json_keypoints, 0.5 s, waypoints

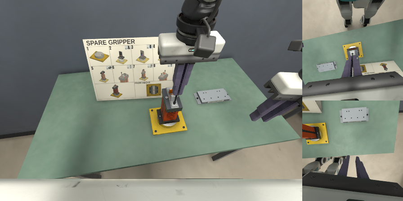R 335 -349 1003, 0 0 -100, -6 -100 0, 24. L 396 -82 1062, 0 0 -100, -10 100 0, 4. Base. Head 0 54. Camera 143 0 1359, 58 0 -81, 0 -100 0
{"right": {"points": [334.2, -348.8, 1123.0, 336.2, -326.6, 1003.0, 333.4, -371.0, 1003.0]}, "left": {"points": [396.5, -81.8, 1182.1, 395.2, -69.7, 1062.1, 397.5, -94.0, 1062.1]}, "base": [0.0, 0.0, 0.000], "head": [0.001, 0.949]}

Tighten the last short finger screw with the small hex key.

{"right": {"points": [334.2, -348.6, 1123.0, 336.1, -326.5, 1003.0, 333.3, -370.9, 1003.0]}, "left": {"points": [394.9, -83.6, 1182.2, 403.1, -77.4, 1062.2, 387.1, -89.3, 1062.2]}, "head": [0.002, 0.947]}
